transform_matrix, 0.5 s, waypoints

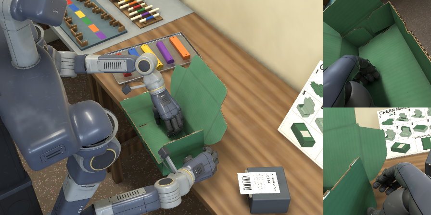R 428 -156 67, 40 71 -58, 91 -32 24, 37, tips 13 22 124, 21 74 125, 4 74 125, -13 75 122, -28 77 109. L 429 36 17, 1 0 -100, -4 100 0, 58, tips 15 -9 124, 20 -81 125, 4 -83 125, -12 -85 122, -27 -87 109. Base. Camera -173 -942 1259, 37 61 -70, 84 -54 -3
right matrix: 0.018 0.915 0.404 0.428 0.630 -0.324 0.706 -0.156 0.776 0.242 -0.582 0.067; gripper: 0.037; thumb: 0.013 0.022 0.124; index: 0.021 0.074 0.125; middle: 0.004 0.074 0.125; ring: -0.013 0.075 0.122; little: -0.028 0.077 0.109
left matrix: -0.999 -0.039 0.005 0.429 -0.039 0.999 0.002 0.036 -0.005 0.002 -1.000 0.017; gripper: 0.058; thumb: 0.015 -0.009 0.124; index: 0.020 -0.081 0.125; middle: 0.004 -0.083 0.125; ring: -0.012 -0.085 0.122; little: -0.027 -0.087 0.109
base: 0.000 0.000 0.000

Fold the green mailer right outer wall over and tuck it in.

right matrix: -0.206 0.859 0.469 0.423 0.724 -0.189 0.663 -0.149 0.658 0.476 -0.583 0.076; gripper: 0.047; thumb: 0.022 0.012 0.125; index: 0.021 0.073 0.126; middle: 0.004 0.075 0.125
left matrix: -0.999 -0.035 0.001 0.428 -0.035 0.999 -0.003 0.037 0.000 -0.003 -1.000 0.004; thumb: 0.015 -0.010 0.125; index: 0.021 -0.083 0.125; middle: 0.004 -0.084 0.125; ring: -0.012 -0.084 0.122; little: -0.028 -0.086 0.109
